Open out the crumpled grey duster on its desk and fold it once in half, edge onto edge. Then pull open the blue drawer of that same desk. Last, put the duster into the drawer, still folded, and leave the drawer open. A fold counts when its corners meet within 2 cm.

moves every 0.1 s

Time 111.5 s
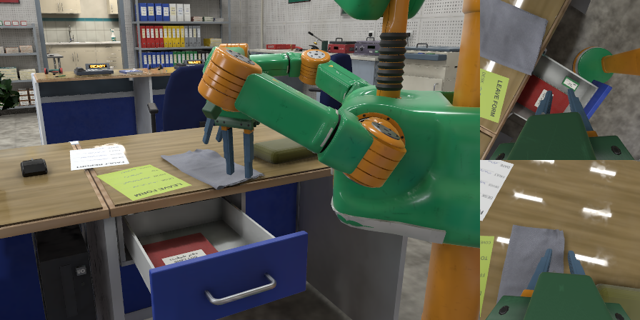C517 R477575541473588538582500558032e545521521 L498571458504599512589501455031e495515399

R501502497494499496500 L510499550506474499500e514495538
R502502497495499496500 L509502549511473499500
R502502497495499497500 L508504547517473500500
R501502497495499497500 L507506545520474501500
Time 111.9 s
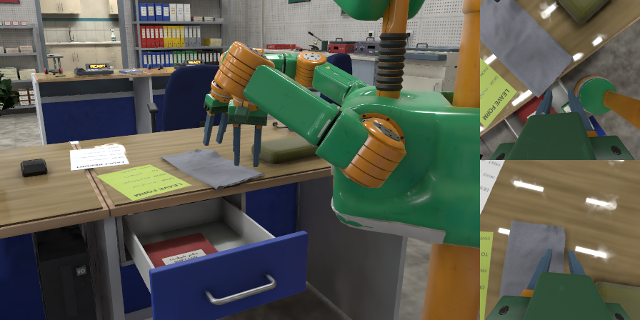C517 R477576541478593530581500559032e542522520 L502572479498597524600504492031e500514412

R501503497496500497500 L508507546522475501500
R502503498496500497500 L508508546522475501500e513496518
R502503499496500497500 L508508546521475501500e520495524
R502502498497500498500 L507506535517481500500e519497522
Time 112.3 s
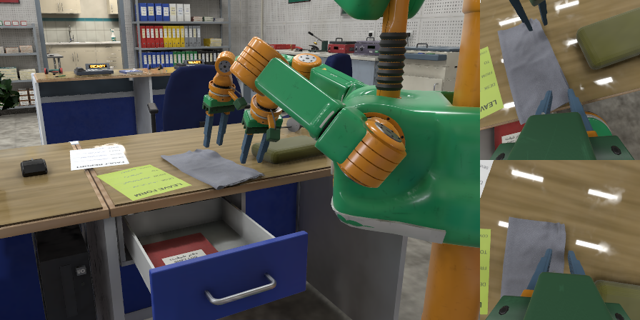C517 R478577541483596523581500559032e539523518 L505576498482586547595503530031e506513421

R501501498499500499500 L505502517510490500500e510499511
L502499503
hold
hold
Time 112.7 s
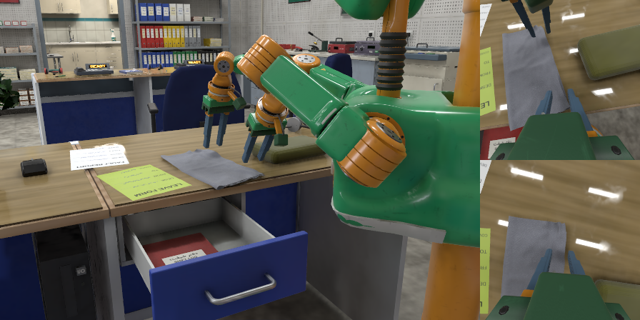C517 R478578540484596523581500559032e538523518 L506577503478582552592500539031e509512423

hold
hold
R502499499
hold
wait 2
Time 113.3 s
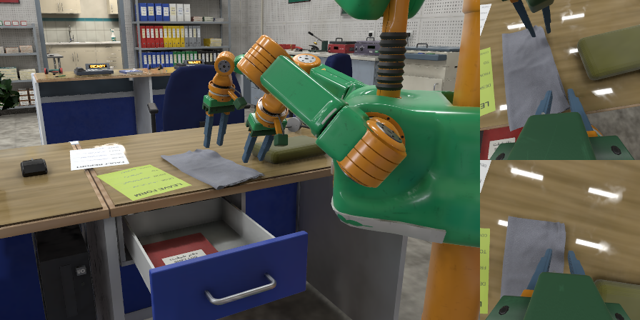C517 R478578541484596523581500559032e538523518 L506577503478582552592500539031e509512423

R502508499500500500496 L499508500
R502516499 L498516502
R501519499 L499519502
R501516499 L500516500
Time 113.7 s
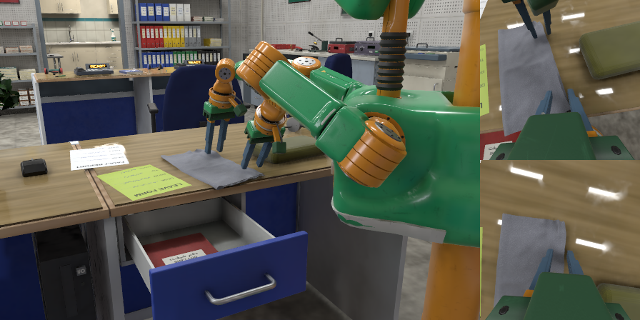C517 R478583541484596522581500559028e539526519 L505582504478582552592500539031e508515425

R501509499 L501509498
hold
hold
L500501499499500500497
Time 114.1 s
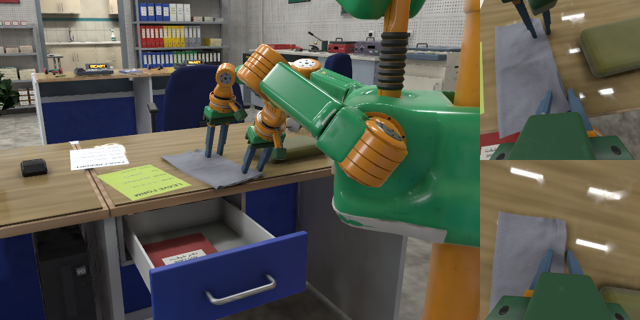C517 R478585541483596522581500559028e539526519 L505584504478582553592500539031e508516425

L500501499499500500496
L500501499500500499500
L501501499500500499503
R501502499500500500496 L501501499500500500495
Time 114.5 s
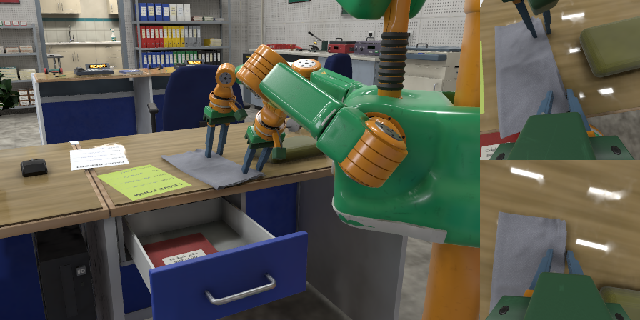C517 R478585541483596522581500559028e539527519 L505584504478582552592500539030e508516425

L500502499
R500502499500500499490 L499502499500500500490
R499502498500500499490 L498502498
R498502498500500499493 L497502498500500499494
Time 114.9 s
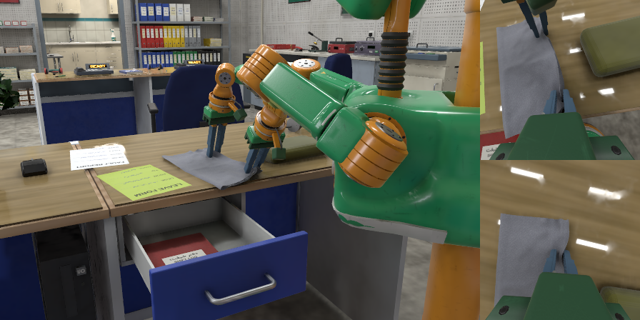C517 R478585540483596522581500559014e539527519 L505584504477582553592501539012e508516425

R498502497 L497502498
R498502498 L498502498
R498502498 L497502498
R498502498
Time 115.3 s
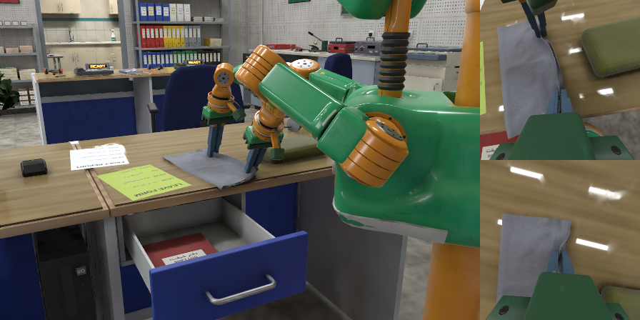C517 R477585540484596522581500559006e537527518 L504584503478582553592500538004e507516425

R498502498
hold
hold
hold
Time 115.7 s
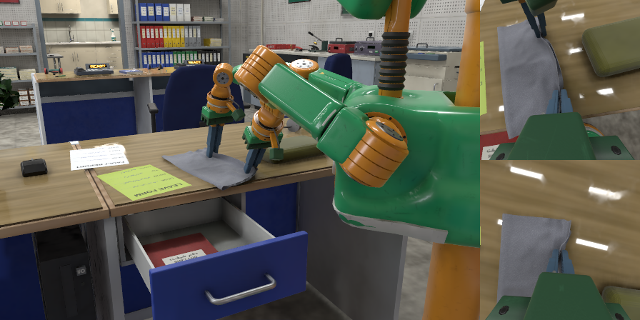C517 R477585539484596522581500559006e537527518 L504584503478582553592500538004e507516424

R497489496 L496490496
R495477493 L494477493
R495469491500500500495 L495469491
R497469491 L497470491
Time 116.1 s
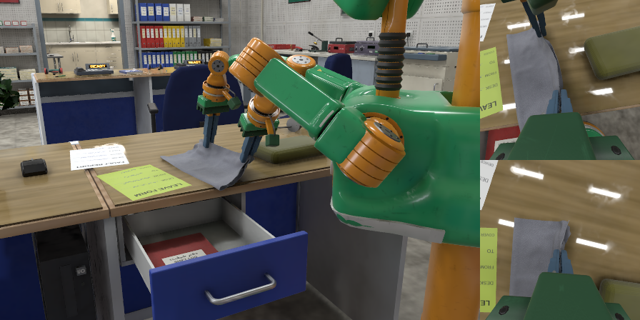C517 R474576537484596522581500559003e535524515 L501575501478582553592500539004e506513421

R499480494 L499481494
hold
L500500500
hold
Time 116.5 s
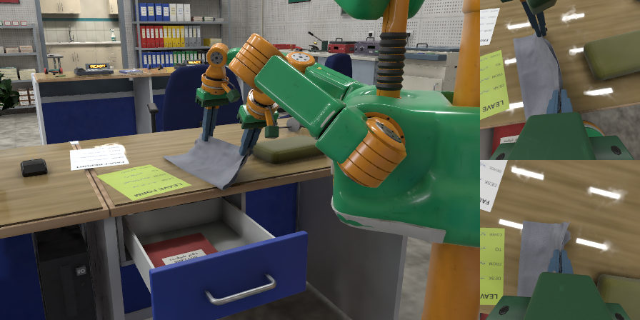C517 R474573537484596522581500559003e534522513 L501572500478582552592500539004e505512419

hold
hold
hold
hold
hold
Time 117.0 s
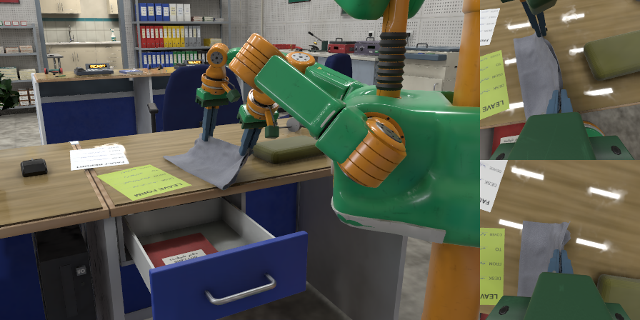C517 R474573537484596522581500559003e534522513 L501572500478582552592500539004e505512419

R502483490500504503500 L494483487495503500500
R502466482499509506500 L487467476490506500500
R503459477499511507500 L485461470488508499500
R503461477498511506500 L486462470488509499500
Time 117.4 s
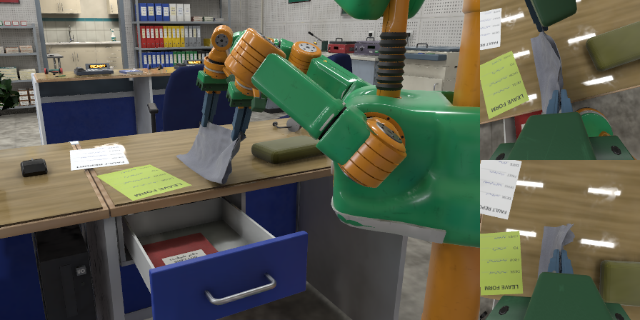C517 R474559530479595524587507549003e536516512 L496559491483589543595504530004e504510414

R505468477496513505500 L485468470488511500500
R508475475494516503500 L483476470489513502500
R511485473491519501500 L481486469490516503500
R514492470489522500500 L480492468491519505500
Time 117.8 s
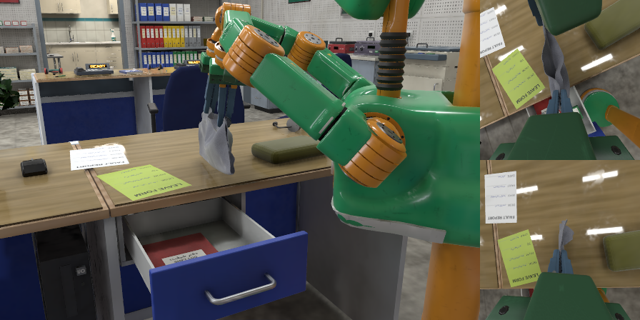C517 R477550520480596520596515524003e537511509 L488550479489594533599509508004e503509412

R516496469487524499500e503492495 L479496468491521506500
R518497470487524499500 L479497468492521507500
R518497470487524499500 L479498468492520506500
R517497470487524499500 L480498469491520506500e497500492
